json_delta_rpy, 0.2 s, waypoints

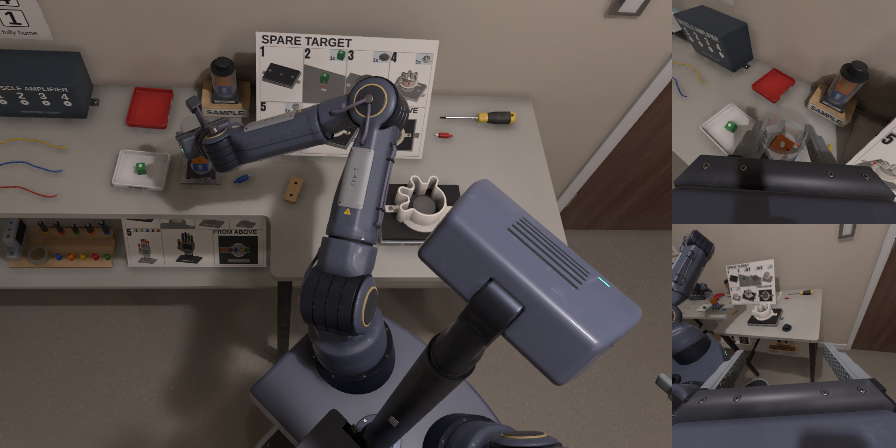R 356 -296 343, 36 81 -46, 88 -45 -11, 110. L 167 733 149, 20 75 -63, 97 -26 0, 57. Base. Camera -274 3 1236, 40 28 -87, 69 -72 9

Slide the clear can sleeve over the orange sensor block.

{"right": {"position": {"x": -0.1, "y": 0.0, "z": 0.1}, "rotation": {"roll": 0.0, "pitch": -0.1, "yaw": 0.0}}, "left": {"position": {"x": -0.7, "y": -1.0, "z": -3.7}, "grip": 0.43}}
